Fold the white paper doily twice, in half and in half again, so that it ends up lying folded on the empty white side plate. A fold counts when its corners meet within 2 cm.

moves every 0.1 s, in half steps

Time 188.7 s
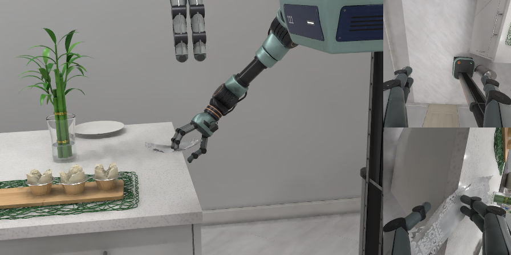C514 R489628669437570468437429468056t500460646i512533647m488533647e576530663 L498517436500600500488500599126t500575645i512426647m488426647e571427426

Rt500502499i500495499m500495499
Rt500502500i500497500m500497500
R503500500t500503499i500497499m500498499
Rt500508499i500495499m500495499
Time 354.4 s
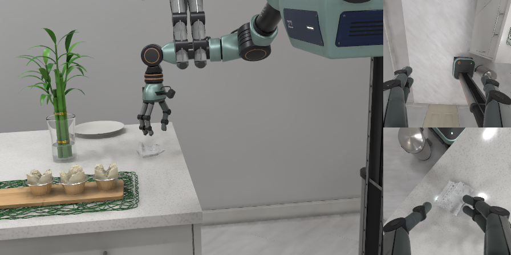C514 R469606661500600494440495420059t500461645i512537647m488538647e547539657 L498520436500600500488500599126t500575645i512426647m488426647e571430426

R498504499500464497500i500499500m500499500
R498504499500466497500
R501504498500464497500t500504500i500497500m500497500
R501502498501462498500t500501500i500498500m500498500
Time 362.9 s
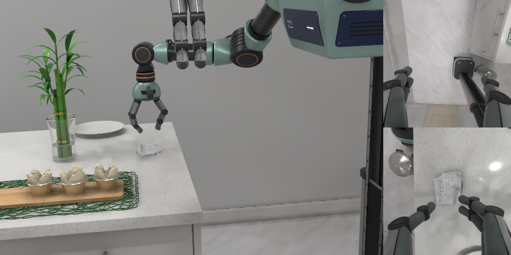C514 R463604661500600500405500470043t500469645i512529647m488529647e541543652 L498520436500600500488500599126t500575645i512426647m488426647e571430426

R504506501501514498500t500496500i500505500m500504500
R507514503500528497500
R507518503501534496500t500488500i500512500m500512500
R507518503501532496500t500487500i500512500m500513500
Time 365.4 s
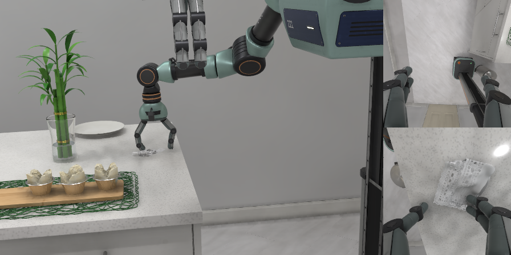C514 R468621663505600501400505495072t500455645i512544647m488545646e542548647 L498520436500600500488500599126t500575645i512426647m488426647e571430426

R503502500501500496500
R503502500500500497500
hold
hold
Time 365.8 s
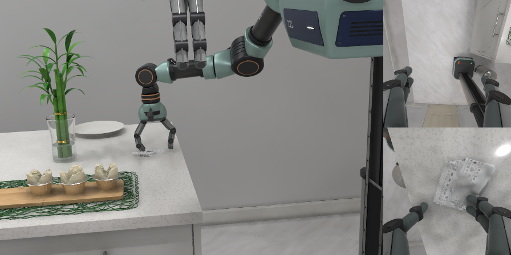C514 R468621662506600500400506495072t500455645i512544647m488545646e541548647 L498520436500600500488500599126t500575645i512426647m488426647e571430426

R511500499501516498500i500501500
R518500497500530497500
R520500498498536499500
R520500498500538500500
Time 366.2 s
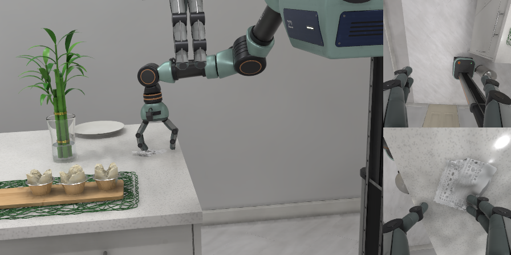C514 R470621662506600499401506513073t500455645i512545646m488545646e544548648 L498520436500600500488500599126t500575645i512426647m488426647e571430426

R518500499500538500500m500499500
R516498500498536499500m500499501
R511492499498522499500i500499500
R506482499
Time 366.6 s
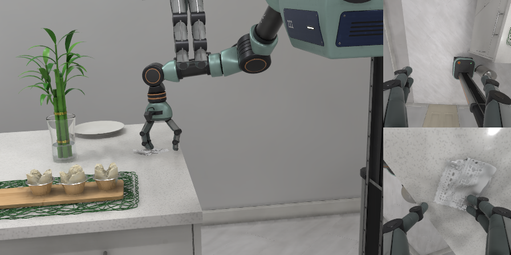C514 R473620661506600498407506535073t500455645i512545646m488545647e547547650 L498520436500600500488500599126t500575645i512426647m488426647e571430426

R503466500m500499500
R501450498500500500500
R496430492
R490418487
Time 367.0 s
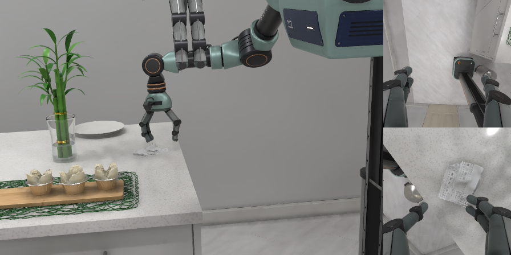C514 R473610661506600498407506536072t500455645i512545646m488544647e548542655 L498520436500600500488500599126t500575645i512426647m488426647e571430426

R493444489
R498478496
hold
hold
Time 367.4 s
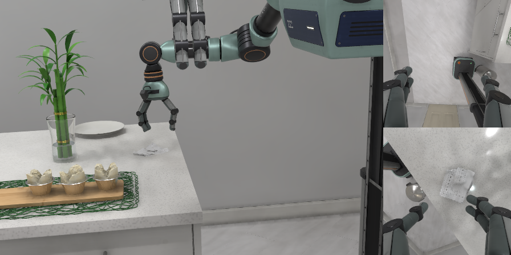C514 R471603660506600498407506536072t500455645i512545646m488544647e547540657 L498520436500600500488500599126t500575645i512426647m488426647e571430426

R500502497500486500500t500503500i500497500m500497499
R497504495500470503500t500505500i500496500
R493506492499462504500t500503500
R493506492499464504500t500503500m500498500
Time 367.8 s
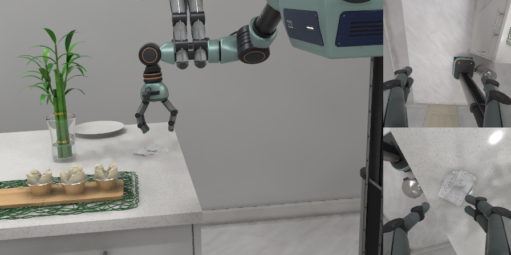C514 R470605659505600498402505519066t500458645i512542646m488541646e547541656 L498520436500600500488500599126t500575645i512426647m488426647e571430426

R492506494499464504500t500510499i500492500m500492500
R494506495499464504500t500505500i500495500m500495500
R494506495499464504500t500505500i500495500m500495500
R494506495500464503500t500504500i500495500m500495500
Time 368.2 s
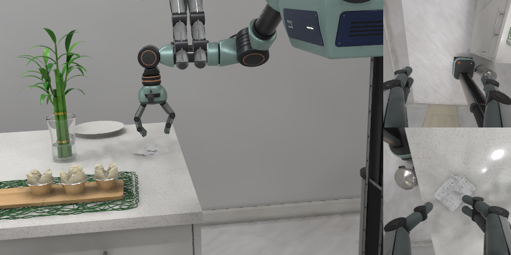C514 R468606658503600498400503492054t500464645i512536646m488536646e546543654 L498520436500600500488500599126t500575645i512426647m488426647e571430426

R494506495500464503500t500504500i500495500
R495506493499462504500t500504500i500495500m500495500
R493506492499464504500t500504500i500495500m500496500
R492506494499464504500t500504500i500491500m500492500
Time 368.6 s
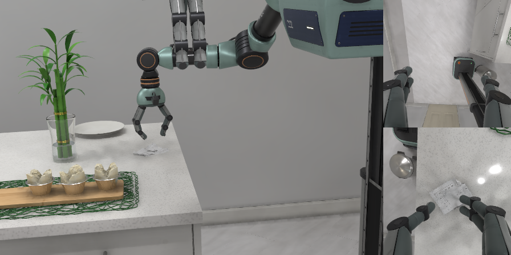C514 R466608657501600498406500465044t500469645i512531647m488531646e545544652 L498520436500600500488500599126t500575645i512426647m488426647e571430426

R492506494499464504500t500504500i500495500m500496500
R494506495499464504500t500508500i500495500m500493500
R494506495499464504500t500504500i500495500
R494506495499464504500t500507500i500495500m500492500
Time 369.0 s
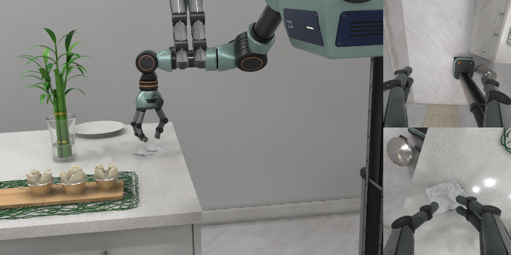C514 R464610656499600497419497441030t500476645i512524647m488524646e544546651 L498520436500600500488500599126t500575645i512426647m488426647e571430426

R495506493500464503500i500495500m500496500
R495508493500466503500i500495500m500496500
R497524497500478503500t500504500i500495500m500496500
R500538497i500498499m500498499
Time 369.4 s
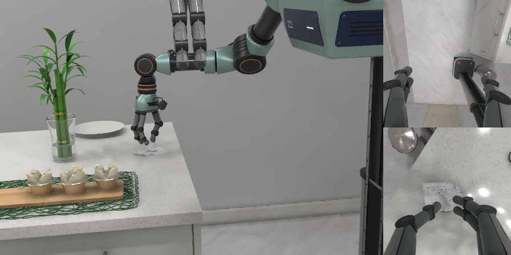C514 R463613655497600497435496424020t500481645i512518647m488518646e543548648 L498520436500600500488500599126t500575645i512426647m488426647e571430426

R501536498t500509497i500493498m500493498
R503526500t500502500i500498500m500498500
R503518500t500508497i500493498m500493498
R503512500t500499501i500501501m500501501
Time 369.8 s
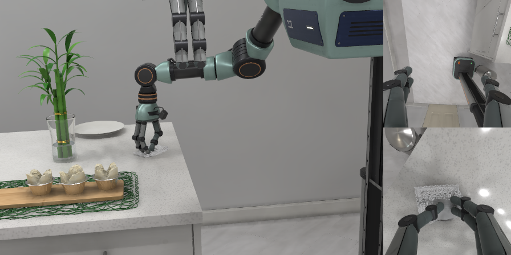C514 R462620654497600497435496424010t500486644i512514646m488514645e542550645 L498520436500600500488500599126t500575645i512426647m488426647e571430426

R503506500t500497502i500502501
R503504500t500494503i500504502m500504503
Rt500495502
Rt500496501i500504501m500504502
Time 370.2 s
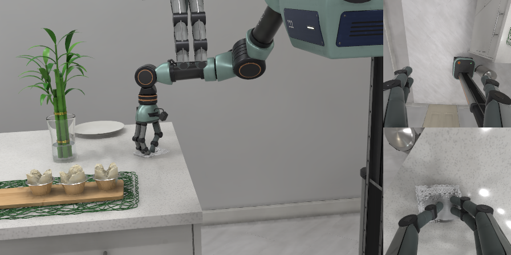C514 R462621655497600497435496424013t500483646i512514646m488513646e542550645 L498520436500600500488500599126t500575645i512426647m488426647e571430426

Ri500504502
Rm500505502
Ri500504502
R506502499t500499500i500504501
R513502497500496500500t500501500m500504501
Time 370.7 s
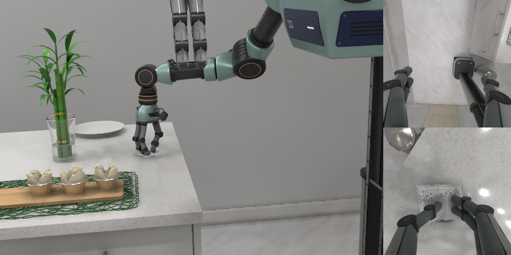C514 R463621655497600497436496424017t500481646i512516647m488516647e542550645 L498520436500600500488500599126t500575645i512426647m488426647e571430426

R521502496500492500500t500501500m500504501
R532502495498488499500
R541502494498486499500t500501500
R546502494500482500500i500500501m500501500
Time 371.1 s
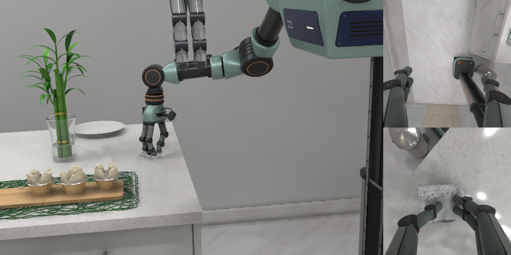C514 R469621653497600496443495418018t500483646i512518647m488518647e548549648 L498520436500600500488500599126t500575645i512426647m488426647e571430426

R549502493500480500500i500499500
R551502495501480498500m500499500
R549502493501480498500i500498500
R546502494498482499500i500498500m500498500
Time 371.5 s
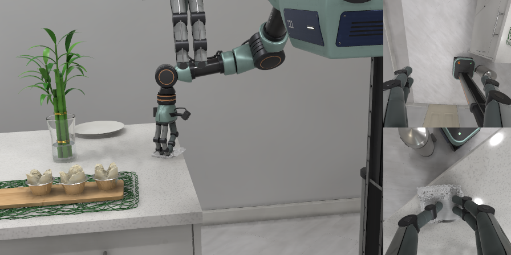C514 R478621652497600496456496410016t500483646i512517647m488517647e557545654 L498520436500600500488500599126t500575645i512426647m488426647e571430426

R541502494498484499500
R535502495498486499500
R528502497500490500500i500499499m500499500
R517502498t500501499
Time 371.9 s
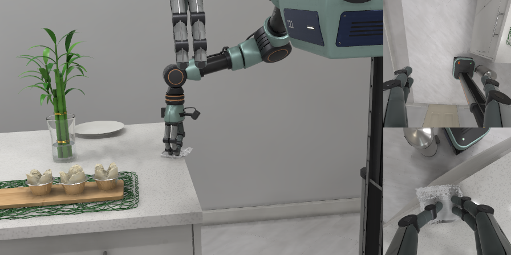C514 R484621651497600496464495407015t500483646i512515647m488516647e562541658 L498520436500600500488500599126t500575645i512426647m488426647e571430426

hold
hold
hold
R504488501
R504472501i500500501
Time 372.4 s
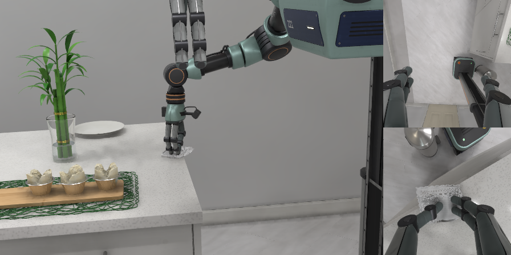C514 R485619651498600496464495407014t500484645i512515646m488516647e562539659 L498520436500600500488500599126t500575645i512426647m488426647e571430426

R504458501
R503454500502502501500t500499501i500501501m500501500
R503468497504510511500i500501500
R502486494506520521500t500498501i500502500m500502500
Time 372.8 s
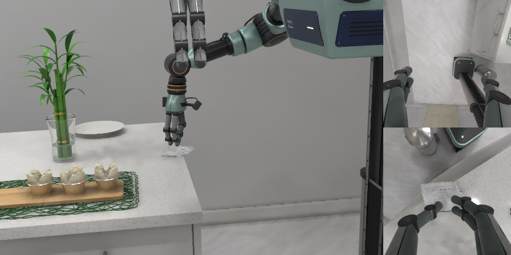C514 R485612650492600498460496409016t500483646i512516647m488516647e562529666 L498520436500600500488500599126t500575645i512426647m488426647e571430426

R506494487504526527500t500499500
R508496481501528527500t500498500i500502500
R509500479498526524500
R511502480497526526500t500498500i500502500m500501500
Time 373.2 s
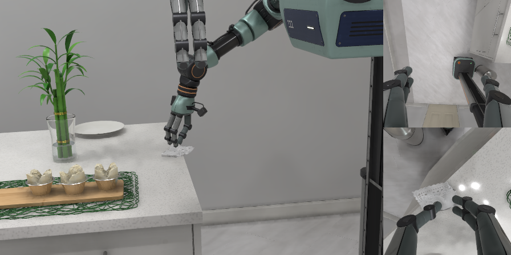C514 R485612647474596503444488418019t500481646i512518647m488517647e564517671 L498520436500600500488500599126t500575645i512426647m488426647e571430426

R512502482496526527500
R511502483496526527500m500502500
R511502486494524526500
R512500489493524528500t500499500i500501500m500502500
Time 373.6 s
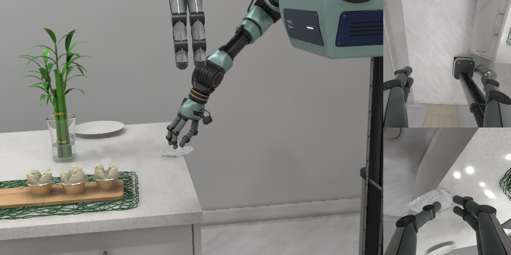C514 R487613644456589507434473430022t500480646i512519647m488519647e565511673 L498520436500600500488500599126t500575645i512426647m488426647e571430426

R513498493492522529500
R514498496492522529500t500498500i500502500
R514496496489520530500
R514496499489518532500m500501500
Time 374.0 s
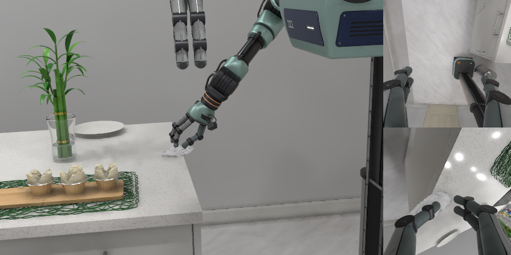C514 R489612642438578509433453443025t500478646i512521647m488520647e572513672 L498520436500600500488500599126t500575645i512426647m488426647e571430426

R518496499489518532500
R520496501488518531500t500499500i500501500m500502500
R523496503486516533500
R526498506488514531500t500498500i500502500m500502500
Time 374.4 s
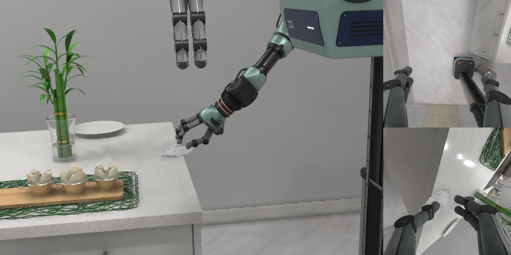C514 R492612643425565511438436454027t500477646i512522647m488522647e586520667 L498520436500600500488500599126t500575645i512426647m488426647e571430426

R531502510486516530500
R533504514485516531500t500498500i500502500m500502500
R535508518486518533500
R533510516488518531500t500498500i500502500m500502500
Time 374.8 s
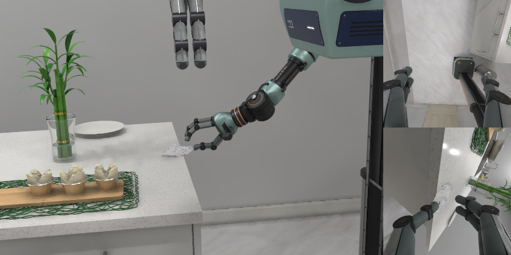C514 R499613646412545517452417471031t500475646i512524647m488524647e600528657 L498520436500600500488500599126t500575645i512426647m488426647e571430426

R529512515487518528500i500501499
R526514516487518528500i500502499
R523514513486518530500
R519514508486518530500t500498499i500502500m500502499
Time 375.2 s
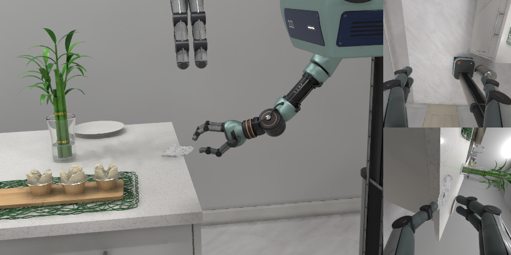C514 R504616649407528525468407484034t500474646i512525646m488525647e609538645 L498520436500600500488500599126t500575645i512426647m488426647e571430426

R517516501485518529500
R514518496483516530500t500498500m500502500
R513518487483516530500i500501500
R512516482483512527500
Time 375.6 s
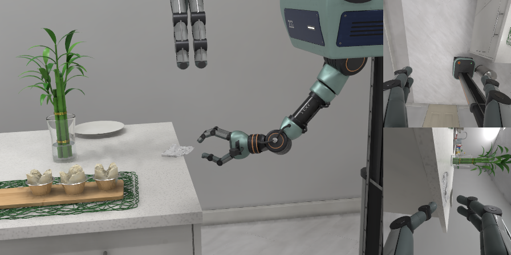C514 R507619648407510535488401499037t500472646i512526646m488527647e610549631 L498520436500600500488500599126t500575645i512426647m488426647e571430426

R507510485488506518500
R501502496495502506500
R502500501
hold
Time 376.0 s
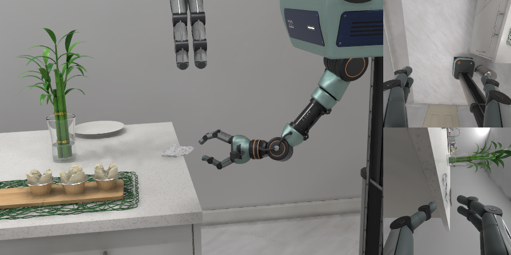C514 R508620646407507536493400503038t500472646i512527646m488527647e609552626 L498520436500600500488500599126t500575645i512426647m488426647e571430426

R500500503
R488508506502500504500
R477518510504500508500
R472522513504500511500
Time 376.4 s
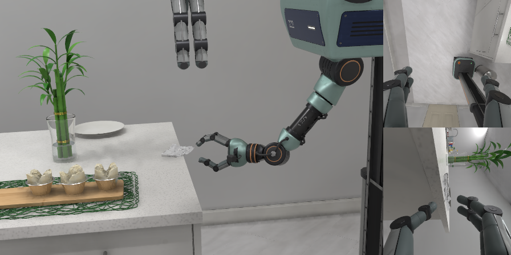C514 R504623648407503536497400501038t500472646i512527646m488527647e605555625 L498520436500600500488500599126t500575645i512426647m488426647e571430426

R473522514504500511500
R484514510
hold
R503500500
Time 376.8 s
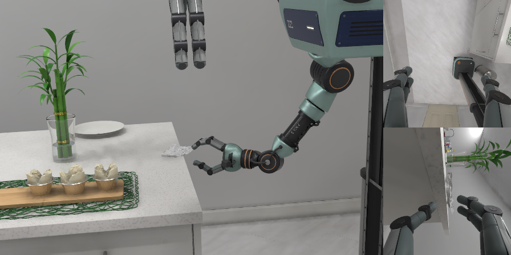C514 R501625650407498535501400499038t500472646i512527646m488527647e599559623 L498520436500600500488500599126t500575645i512426647m488426647e571430426

hold
R500498503t500501500m500499500
R493492515500500497500t500505499i500497500m500496499
R486486527497500495500t500504500m500496500
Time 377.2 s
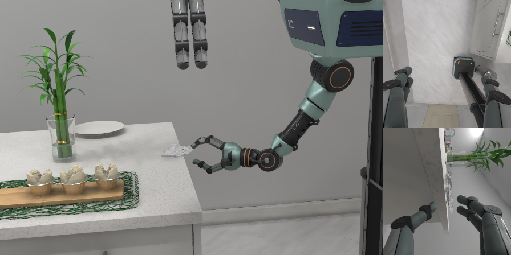C514 R500624651407500536500400500034t500474645i512526646m488525646e599559624 L498520435500600500488500599126t500575645i512426647m488426647e571430426

R480488525t500504499m500497499
R479490514t500511497i500492498m500491498
R486494504t500503500i500498500m500498500
Rt500508498i500494499m500494499
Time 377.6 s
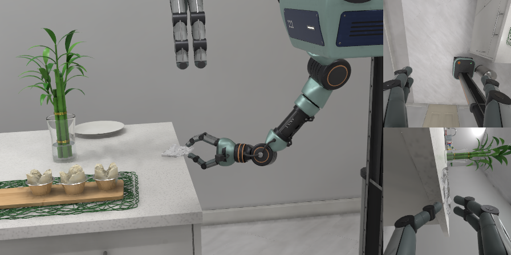C514 R497623654407501536499400501021t500482644i512520645m488519645e597558628 L498520436500600500488500599126t500575645i512426647m488426647e571430426

Rt500495502i500502501m500503501
Rt500501501i500498501m500498501
Rt500502502i500497501m500497501
hold
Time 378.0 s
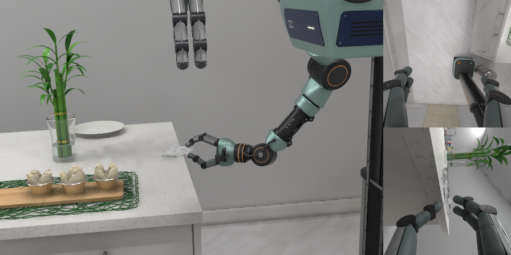C514 R497623654407501536499400501018t500482646i512519647m488518647e597558628 L498520436500600500488500599126t500575645i512426647m488426647e571430426

Rt500503500i500495500m500496500
R502498501t500505498i500495499m500495499
Rt500501500i500498500m500498500
R502498501501500498500t500504500i500496500m500497500
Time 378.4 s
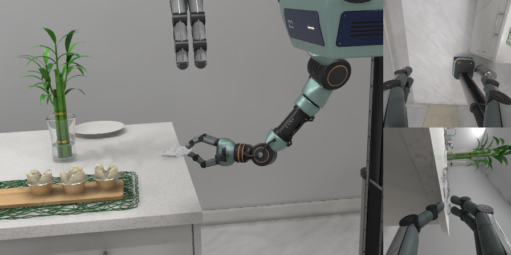C514 R497623654407501536499400501011t500486645i512514646m488514646e597558628 L498520436500600500488500599126t500575645i512426647m488426647e571430426

Rt500503501i500496501m500496501
Rt500504500i500495500
Rt500505500i500495500m500495500
Rt500505500i500494500m500494500
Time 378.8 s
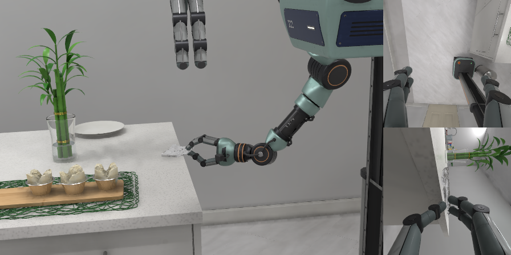C514 R497623654407502536498400500001t500491645i512509647m488509647e598558628 L498520436500600500488500599126t500575645i512426647m488426647e571430426

Rt500505500i500495500m500494500
Rt500505500i500494500m500494500
Rt500505500i500494499m500493499
Rt500504498i500496498m500495498
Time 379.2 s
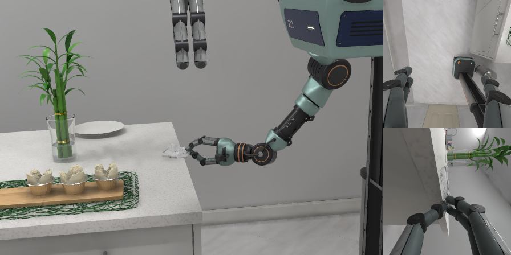C514 R497623654407502536498400500000t500494647i512505648m488505648e598558628 L498520436500600500488500599126t500575645i512426647m488426647e571430426

Rt500513494i500489495m500488495
Rt500521488i500483492m500482491
Rt500523487i500482491m500481490
hold
hold
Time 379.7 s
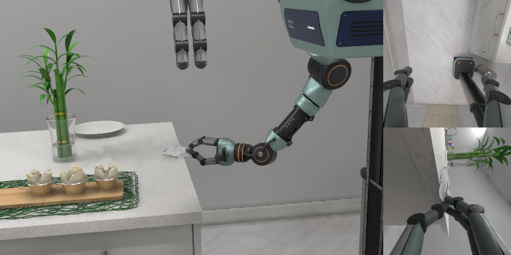C514 R497623654407502536498400500000t500494646i512503647m488504647e598558628 L498520436500600500488500599126t500575645i512426647m488426647e571430426

R502492501
R502484501
R503474500
R502466501
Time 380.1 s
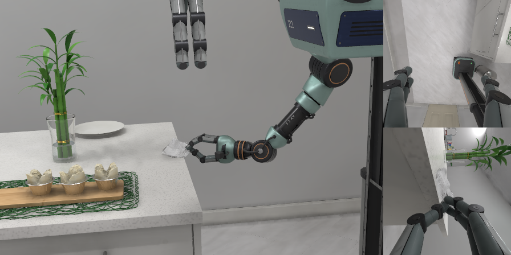C514 R497621654407502536498400500000t500495646i512503647m488504647e599556630 L498520436500600500488500599126t500575645i512426647m488426647e571430426

R497456503498504496500
R496452502496508492500
R497468500498506493500
hold
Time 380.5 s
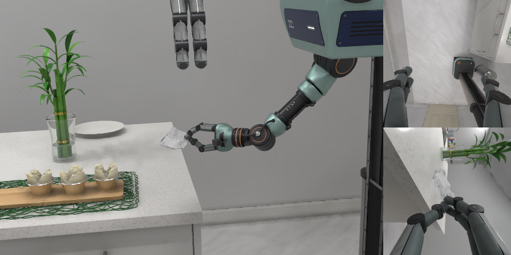C514 R496612655408507539494400502000t500495646i512502646m488504647e604550635 L498520436500600500488500599126t500575645i512426647m488426647e571430426

R500498500500500500500
hold
hold
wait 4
R503478503487502494500
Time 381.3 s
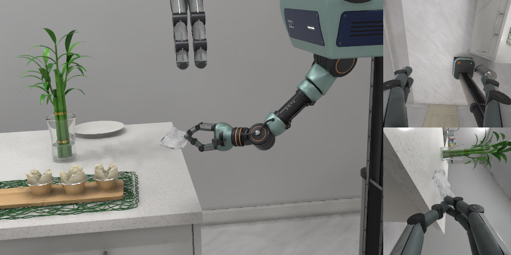C514 R496612655408507539493400502000t500495646i512502646m488504647e604550635 L498520436500600500488500599126t500575645i512426647m488426647e571430426

R503460500474502487500
R500462484470500483500
R495472468468498482500
R489478453467498484500
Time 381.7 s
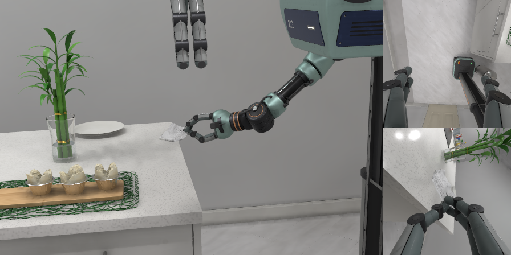C514 R495605651410525536483404523000t500495646i512502646m488504647e605538647 L498520436500600500488500599126t500575645i512426647m488426647e571430426

R487480446467500484500
R485482442467500484500t500522487
R484484441467500484500
R483482438466502485500
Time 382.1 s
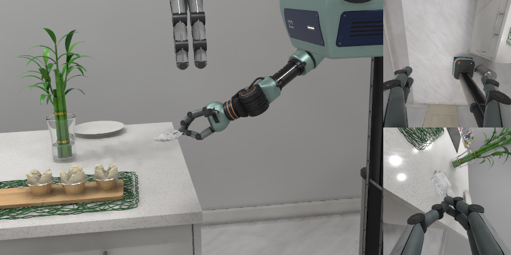C514 R492602639414543528472416546000t500495646i512502646m488503647e602534652 L498520436500600500488500599126t500575645i512426647m488426647e571430426

R483482432466504485500
R483482432467504484500
R484482433467502484500
R484482433468502482500
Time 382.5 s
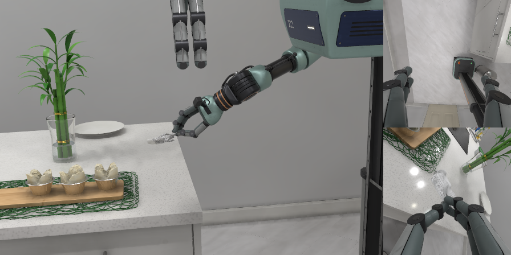C514 R488599624421559517465433566000t500495646i512502646m488503647e599538652 L498520436500600500488500599126t500575645i512426647m488426647e571430426

R485482436469504480500
R490480436469502480500
R499480435468502479500
R505480437470502476500
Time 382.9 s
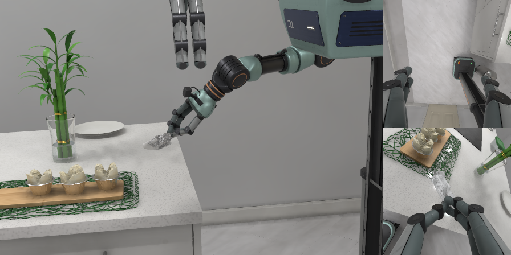C514 R485595610431572504459456579000t500496646i512502646m488503647e594545648 L498520436500600500488500599126t500575645i512426647m488426647e571430426

R505480440472500475500
R505480440472498475500
R504482444475496474500
R504486447476496473500
